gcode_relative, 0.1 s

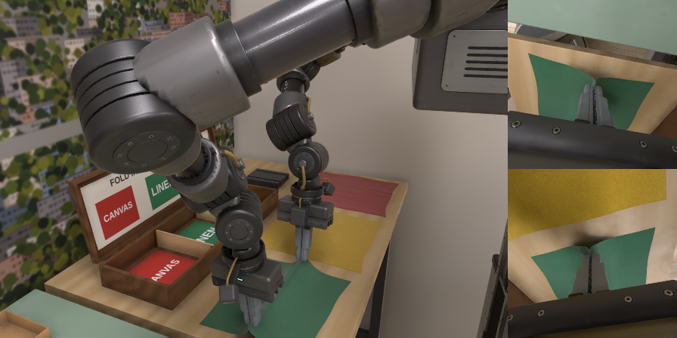R 315 -54 44, 0 16 -99, -99 17 3, 2. L 353 172 44, -5 -14 -99, 99 -17 -2, 2. Base. Camera 151 756 553, 30 -89 -35, -95 -32 -1

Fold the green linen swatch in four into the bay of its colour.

T1 G91 G1 X-5.5 Y0.9 Z15.3 A0.7 B0.7 C0.0 S0.0
T2 G91 G1 X-5.2 Y0.3 Z15.4 A-0.1 B0.6 C0.0 S0.0
